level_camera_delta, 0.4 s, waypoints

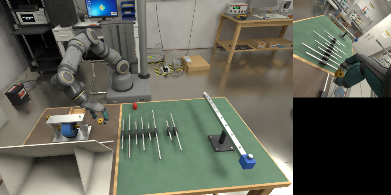R -207 491 503, 0 100 0, 97 0 -25, 21, tips 13 22 104, 18 55 105, 4 56 105. Base. Camera 637, -1 60 80, 100 2 0

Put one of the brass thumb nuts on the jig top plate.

R499500500500500500485t501513497i500493498m500494498 B500440501
